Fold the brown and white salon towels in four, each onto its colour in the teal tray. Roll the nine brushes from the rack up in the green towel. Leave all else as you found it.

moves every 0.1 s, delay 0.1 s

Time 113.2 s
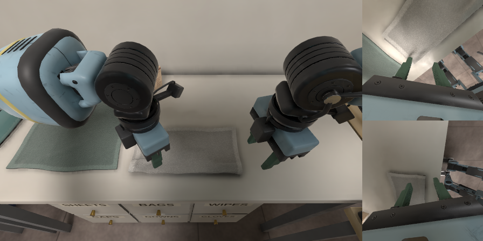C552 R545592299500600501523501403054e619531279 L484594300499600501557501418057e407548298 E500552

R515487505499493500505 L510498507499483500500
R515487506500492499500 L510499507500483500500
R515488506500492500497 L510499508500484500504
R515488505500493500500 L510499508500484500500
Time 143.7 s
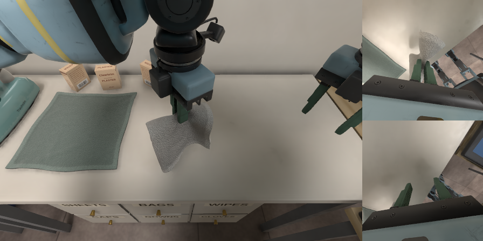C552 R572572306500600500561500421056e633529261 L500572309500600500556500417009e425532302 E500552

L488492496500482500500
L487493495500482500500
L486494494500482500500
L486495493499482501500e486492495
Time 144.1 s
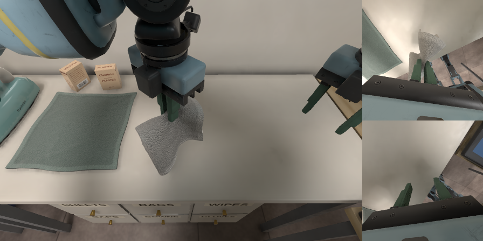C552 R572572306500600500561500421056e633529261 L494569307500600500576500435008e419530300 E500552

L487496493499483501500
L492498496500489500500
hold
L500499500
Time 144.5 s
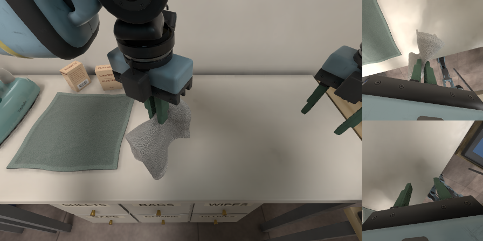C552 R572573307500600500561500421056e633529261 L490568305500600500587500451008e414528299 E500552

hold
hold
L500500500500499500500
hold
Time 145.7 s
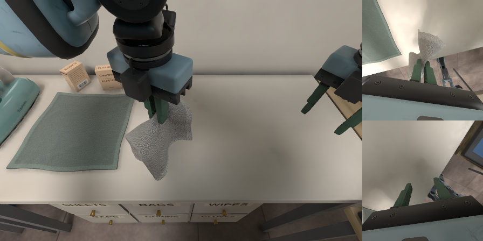C552 R572573306500600500561500421056e633529261 L490568305500600500587500451008e414528299 E500552

hold
hold
hold
hold
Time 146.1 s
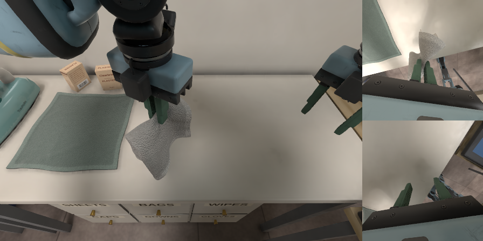C552 R572573306500600500561500421056e633529261 L490568305500600500587500451008e414528299 E500552

hold
hold
hold
hold
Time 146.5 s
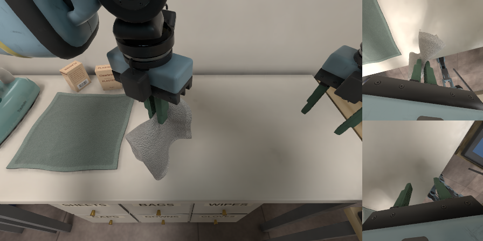C552 R572573306500600500561500421056e633529261 L490568305500600500587500451008e414528299 E500552

hold
hold
hold
hold
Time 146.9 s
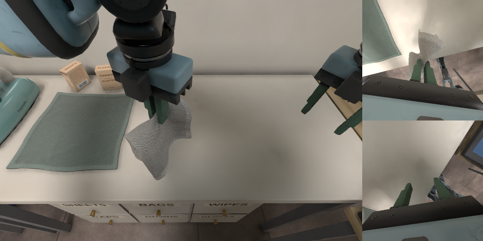C552 R572573306500600500561500421056e633529261 L490568305500600500587500451008e414528299 E500552

L490499496500496500500
L481498492500492500500
L477497489500491500500
L477497489500491500500
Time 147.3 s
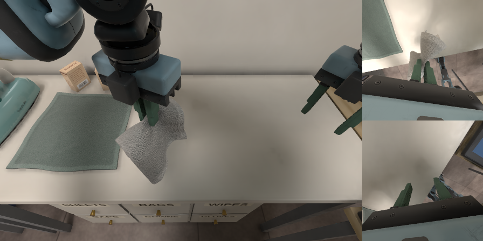C552 R572573306500600500561500421056e633529261 L485567303500600500590500457008e410528298 E500552

L478497490500491500500
L478497489499491501500
L477497489499492501500
L477497489500492500500
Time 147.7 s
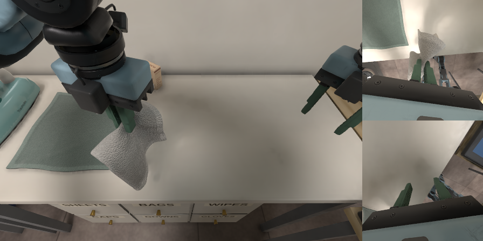C552 R572573306500600500561500421056e633529261 L475566298500600500595500469008e401528294 E500552

L478497490500491500500
L478497490500491500500
L478497490500491500500
L478497490500491500500
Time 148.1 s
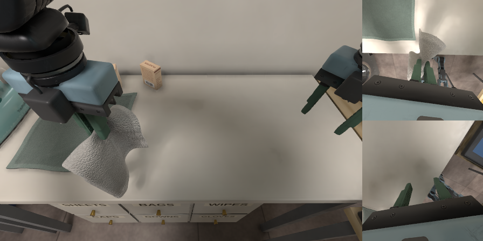C552 R572573306500600500561500421056e633529261 L465565294500600500598500480008e391528288 E500552

L477497490499491501500e479496482
L477497489499491501500
L478496489500491500500
L480496491500492500500
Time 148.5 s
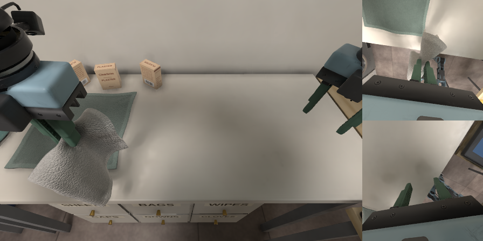C552 R572572306500600500561500421056e633529261 L455562289500600500600500493008e382526280 E500552

L488498495500495500500
L496500498
L500500500
hold
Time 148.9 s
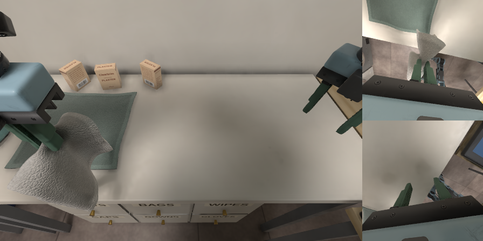C552 R572572306500600500561500421056e633529261 L451562287500600500600500499008e377526275 E500552

hold
hold
hold
hold
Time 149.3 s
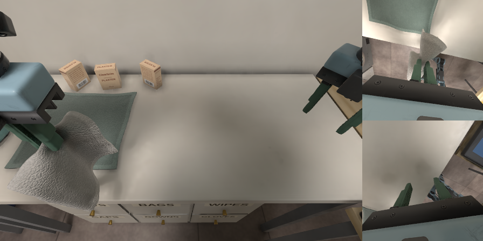C552 R572572306500600500561500421056e633529261 L451562287500600500600500499008e377526275 E500552

E507499
E529496
E556492
E575489
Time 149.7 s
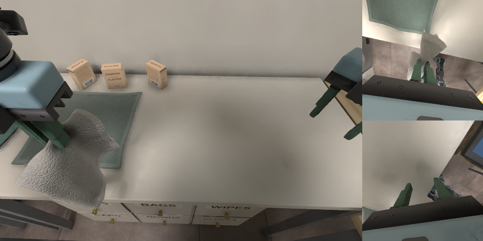C551 R576572301500600500556500417056e634529252 L454562290500600500600500492008e379526283 E504551

E571490
E548493
hold
hold
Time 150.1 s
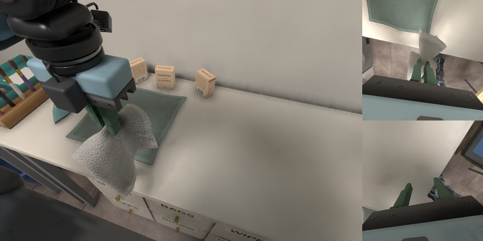C549 R592573278500600500532500405056e635530215 L471563300500600500594500466008e398527313 E519549

hold
hold
hold
hold
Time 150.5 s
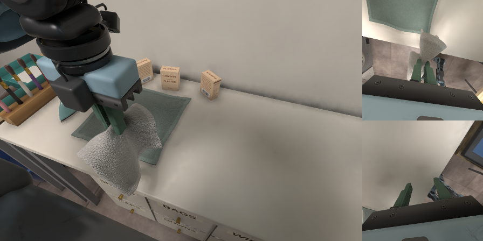C549 R593573276500600500530500405056e634530212 L472563300500600500593500464008e399527315 E520549

hold
hold
B500501500
B500503500
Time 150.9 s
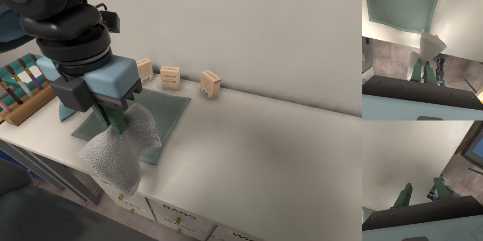C549 R593573276500600500530500405056e634530212 L472563300500600500593500464008e399527315 E520549

B499506500
B499509500
B499511500
B498512500
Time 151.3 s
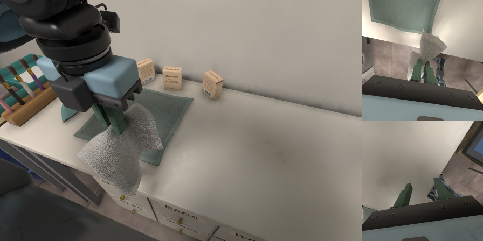C549 R593573276500600500530500405056e635530212 L472563300500600500593500464008e399527315 E520549

B498514500
B498517500
B498519500
B498521500
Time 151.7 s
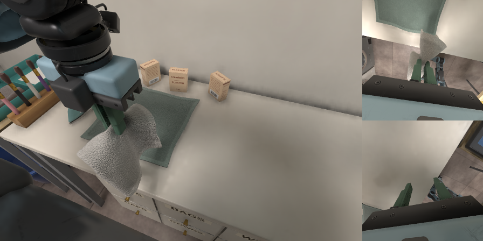C549 R593573276500600500530500405056e635530212 L472563300500600500593500464008e400527315 E520549

B497523500
B497524501
B497526501
B497528500
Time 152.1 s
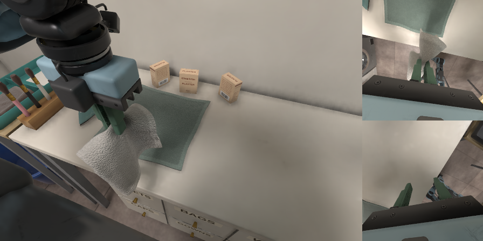C549 R593573276500600500530500405056e636530212 L472563300500600500593500464008e400527314 E520549

B496530500
B496531500
B496533500
B496534500
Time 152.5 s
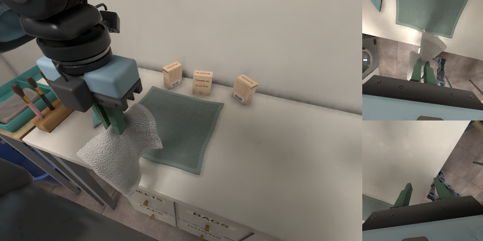C549 R593573276500600500530500405056e636530212 L472563300500600500593500464008e401527314 E520549

B496535500
B496536501
B495537501
B495538500
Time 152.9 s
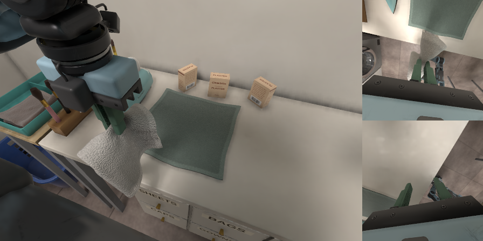C549 R593573276500600500530500405056e636530212 L472563300500600500593500464008e401527314 E520549

R500500500 B495539500
B495539500
B495540500
B496540500
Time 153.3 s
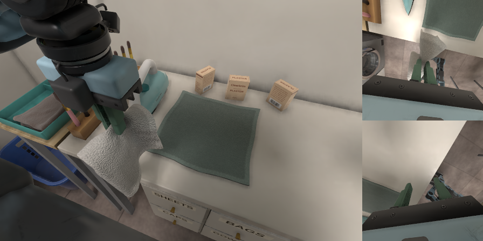C549 R593573276500600500530500405056e637530212 L472563300500600500593500464008e401527314 E520549

B496540501
B495541501
B495541500
B495540500
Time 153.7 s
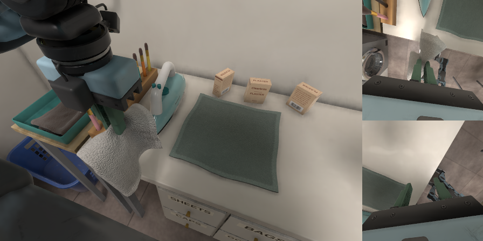C549 R593573276500600500530500405056e636530212 L472563300500600500593500464008e401527314 E520549

B495540500
B495540500
B495539500
B495538501
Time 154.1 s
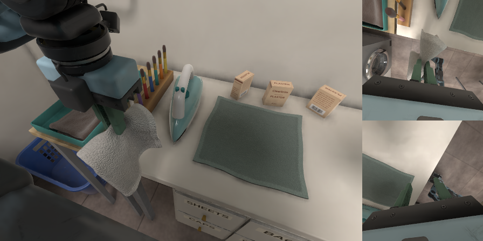C549 R593573276500600500530500405056e636530212 L472563300500600500593500464008e401527314 E520549

B496537501
B496536500
B496536500
B496535500
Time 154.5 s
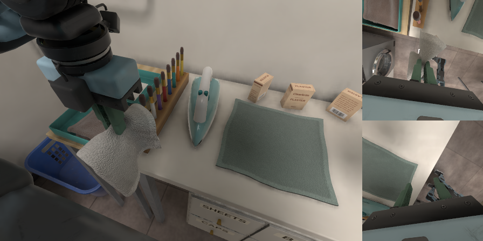C549 R593573276500600500530500405056e636530212 L472563300500600500593500464008e401527314 E520549

B496533500
B496531500
B496530501
B496529501
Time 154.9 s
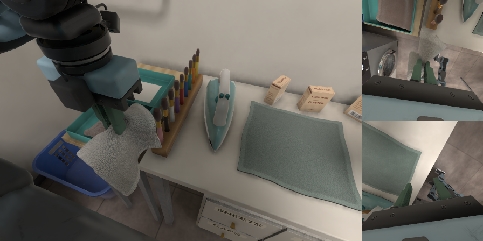C549 R593573276500600500530500405056e636530212 L472563300500600500593500464008e400527314 E520549

B497527500
B497525500
B497524500
B497522500
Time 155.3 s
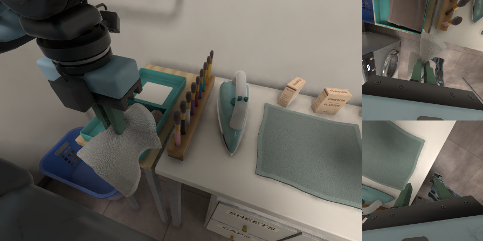C549 R593573276500600500530500405056e636530212 L472563300500600500593500464008e400527314 E520549

B498520500
B498517500
B498515500
B498513500
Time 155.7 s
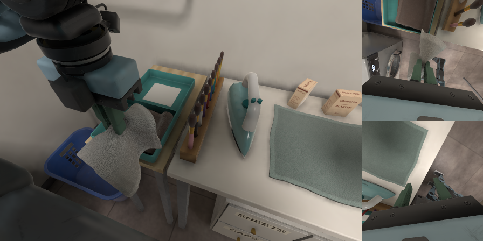C549 R593573276500600500530500405056e635530212 L472563300500600500593500464008e400527314 E520549

B499511500
B499509500
B499507500
B500504500
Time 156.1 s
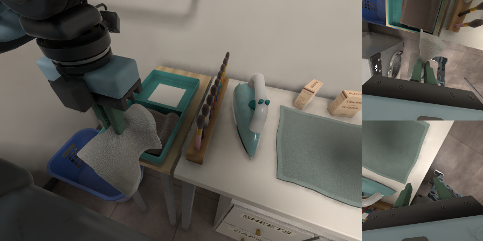C549 R593573276500600500530500405056e635530212 L472563300500600500593500464008e399527314 E520549

B500502500
B506503500
B519507500
B533513500
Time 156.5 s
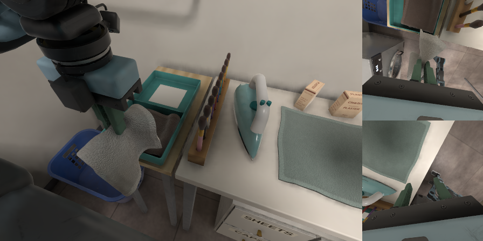C548 R593573276500600501530501405056e634530213 L472563300500600501593500464008e399527315 E520549

B542517500
B544517500
B536514500
B522509500
